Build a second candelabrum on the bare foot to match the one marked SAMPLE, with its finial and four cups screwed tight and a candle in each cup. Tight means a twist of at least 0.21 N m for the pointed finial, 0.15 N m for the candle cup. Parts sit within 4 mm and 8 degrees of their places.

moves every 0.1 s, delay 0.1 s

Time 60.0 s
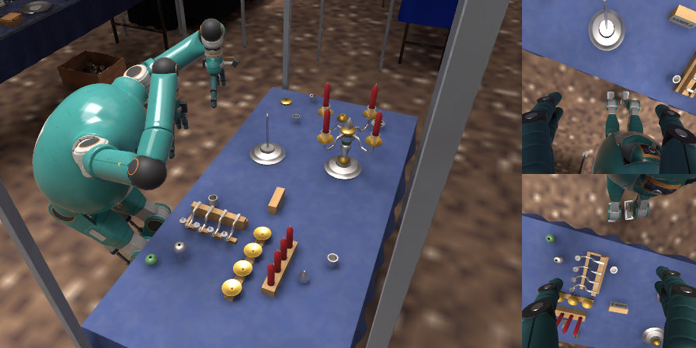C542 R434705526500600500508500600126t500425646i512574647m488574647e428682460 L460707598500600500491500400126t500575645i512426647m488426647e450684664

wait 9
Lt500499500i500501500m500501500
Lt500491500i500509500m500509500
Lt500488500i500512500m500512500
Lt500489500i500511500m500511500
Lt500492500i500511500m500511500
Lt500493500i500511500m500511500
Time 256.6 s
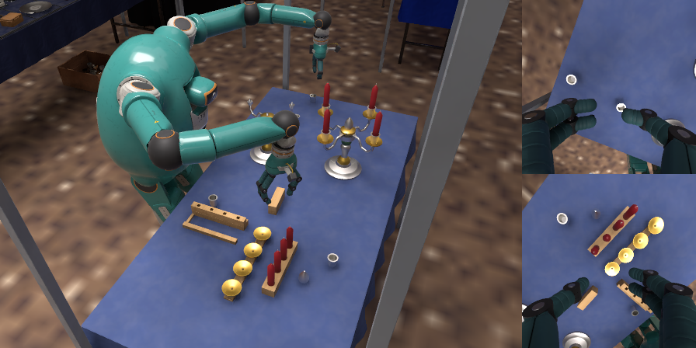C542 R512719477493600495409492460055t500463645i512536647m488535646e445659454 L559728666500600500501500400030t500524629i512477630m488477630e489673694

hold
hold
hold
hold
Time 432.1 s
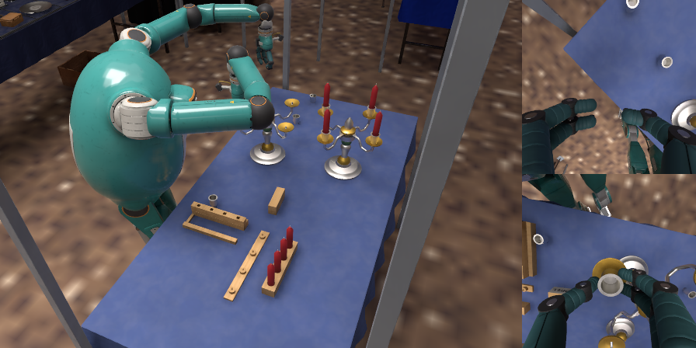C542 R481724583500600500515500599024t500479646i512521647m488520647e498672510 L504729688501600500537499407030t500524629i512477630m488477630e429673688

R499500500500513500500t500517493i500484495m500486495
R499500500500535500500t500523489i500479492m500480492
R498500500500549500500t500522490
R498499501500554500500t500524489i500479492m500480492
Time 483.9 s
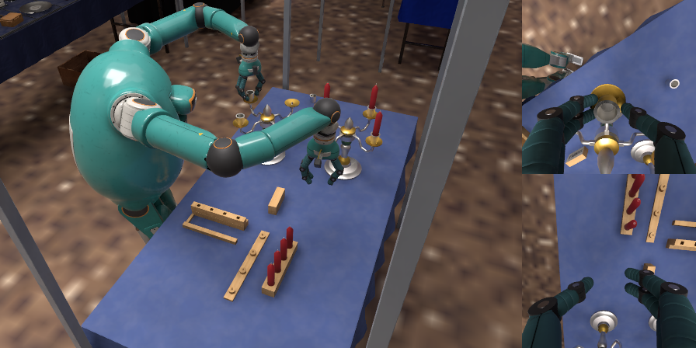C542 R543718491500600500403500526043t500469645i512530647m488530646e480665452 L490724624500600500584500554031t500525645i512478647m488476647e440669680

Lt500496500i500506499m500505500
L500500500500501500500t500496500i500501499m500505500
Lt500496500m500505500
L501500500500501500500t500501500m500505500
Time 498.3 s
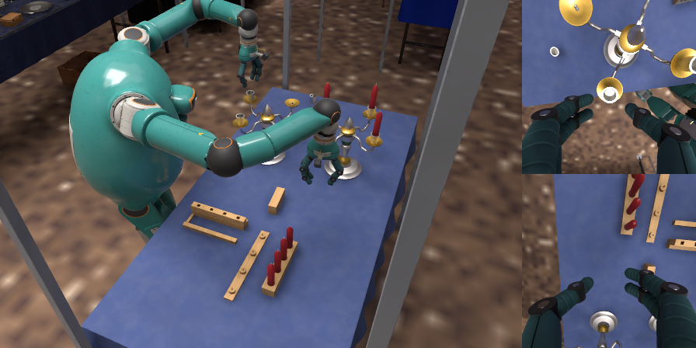C542 R543718491500600500403500526043t500469645i512530647m488530646e480665452 L488709624500600500451500413044t500531645i512470647m488470646e440660680

L500500500500444500500
L500500500500444500500
L500500500500445500500e499493499
L500500500500444500500
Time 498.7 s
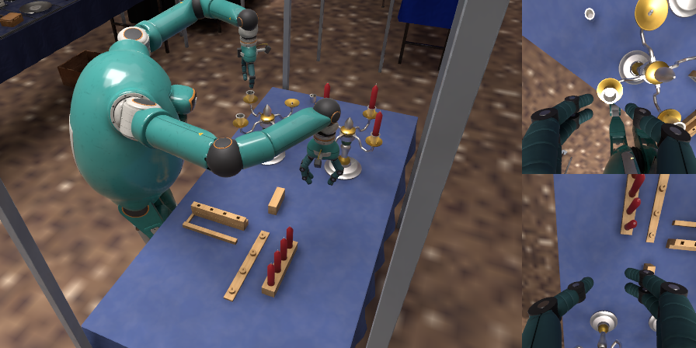C542 R543718491500600500403500526043t500469645i512530647m488530646e479665452 L489710624500600500531500405044t500531645i512470647m488470646e439659680

L500500501500448500500t500504500i500496500m500496500
L500503505500466500500
L500506511500484500500
L499512523500490500500
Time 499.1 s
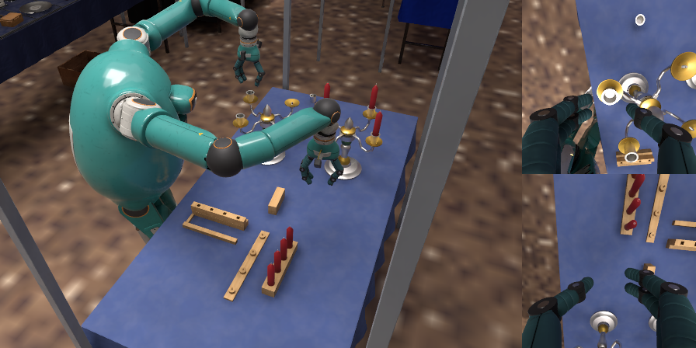C542 R543718491500600500403500526043t500469645i512530647m488530646e479665452 L489710625500600500585500448049t500534645i512468647m488468646e438657680

L498516534500488500500
L498518544500485500500
L499518549500484500500
L499520549500483500500
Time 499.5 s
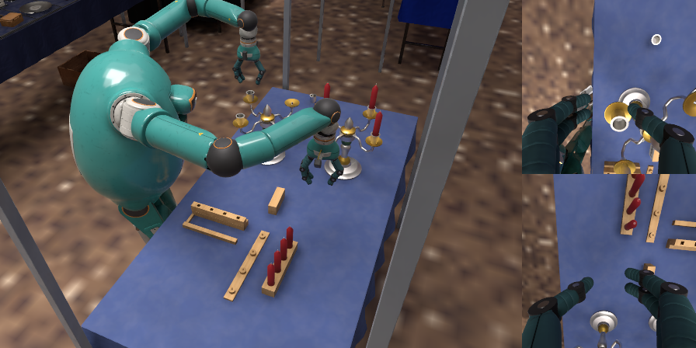C542 R543718491500600500403500526043t500469645i512530647m488530646e479664452 L488716638500600500594500465052t500535645i512467647m488466646e430660686

L499524545501483500500
L500531533501483500500e486508508
L501539522500483500500e493511505
L501546512500483499500
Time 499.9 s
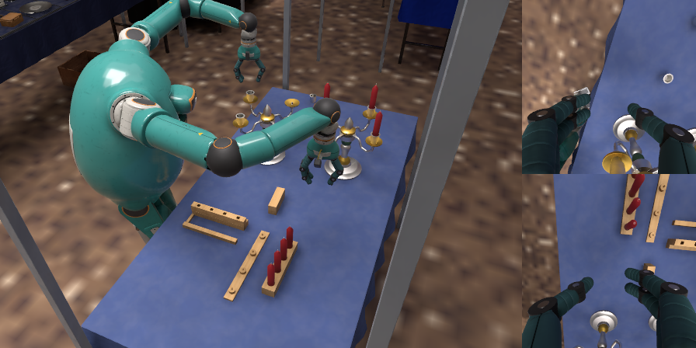C542 R543718491500600500403500526043t500469645i512530647m488530646e479664452 L488727657500600500599500490052t500535645i512467647m488466646e422663692

L500550505501483499500
L500548502501484500500
L500544501500486500500
L500532500500490500500
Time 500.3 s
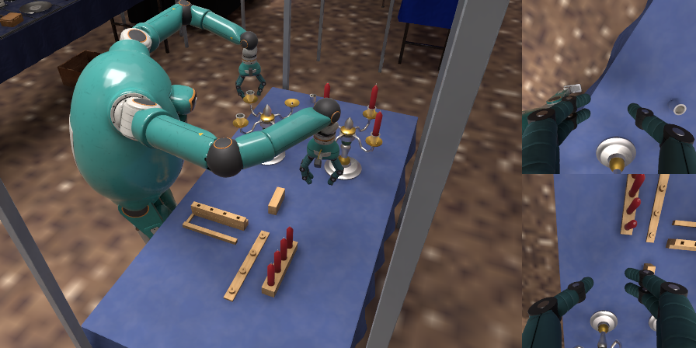C542 R543718491500600500403500526043t500469645i512530647m488530646e480665452 L488748661500600500599500515052t500535645i512467647m488466646e422672692

L500520500500494499500
L499509500
hold
L500499500500500500500
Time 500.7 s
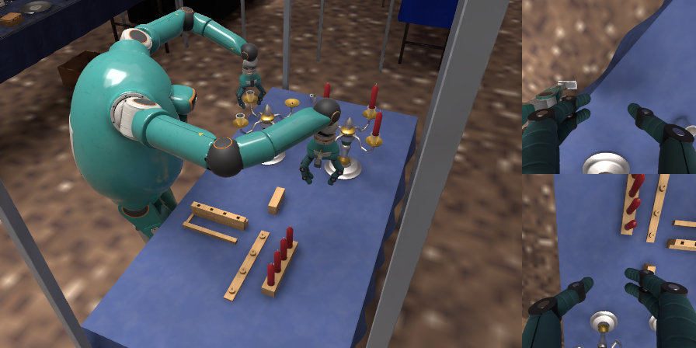C542 R543718491500600500403500526043t500469645i512530647m488530646e480665452 L488758661500600500597500525052t500535645i512467647m488466646e423677691

hold
L501500500 B500501499
B502504495
B505509486
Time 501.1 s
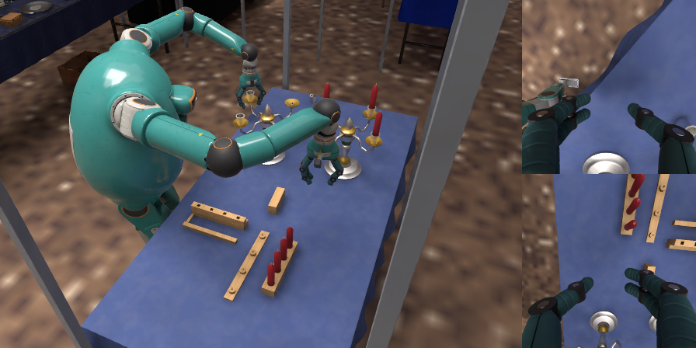C542 R543718491500600500403500526043t500469645i512530647m488530646e479665452 L488758661500600500597500525052t500535645i512467647m488466646e423677692

B509515475
B513522466
B516527459
B517530454
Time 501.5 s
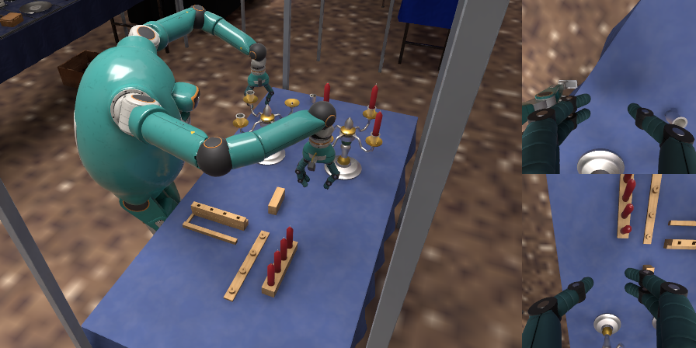C542 R539718487500600500406500534043t500469645i512530647m488530646e474665454 L499758661500600500599500517052t500535645i512467647m488466646e434677696

B519532450
B520533447
B520533447
B519531450
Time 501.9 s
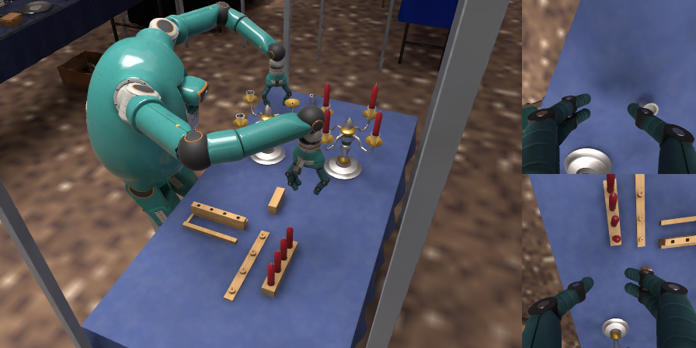C542 R531718482501600500412500548043t500469645i512530647m488530646e462665458 L518758660500600500600500502052t500535645i512467647m488466646e459677704

B517528455
B514525461
B511520469
B508514478
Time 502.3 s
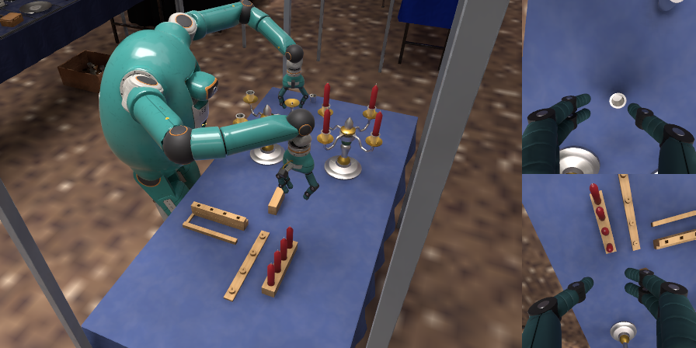C542 R525718479501600500419500559043t500469645i512530647m488530646e452665464 L534758657500600500599500489052t500535645i512467647m488466646e483677708

B504507489
hold
hold
hold
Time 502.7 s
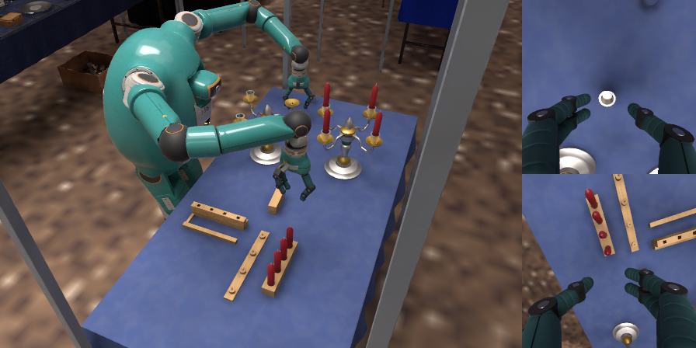C542 R523718478500600500421500561043t500469645i512530647m488530646e449665467 L538758656500600500599500486052t500535645i512467647m488466646e490677709

hold
hold
L500505499
L499511497
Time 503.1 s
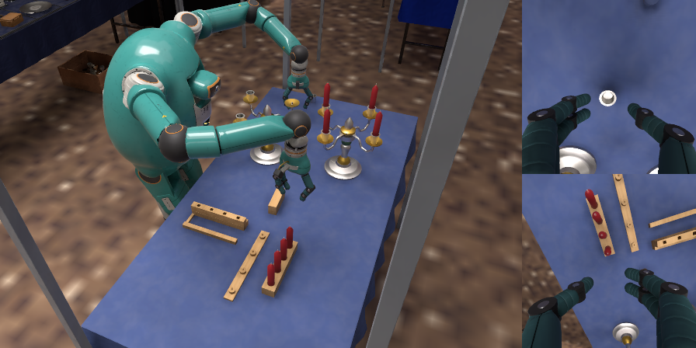C542 R523718478500600500421500561043t500469645i512530647m488530646e449665466 L538758656500600500599500486052t500535645i512467647m488466646e490677709

L499519497
L500524497
L500523498
L499519498
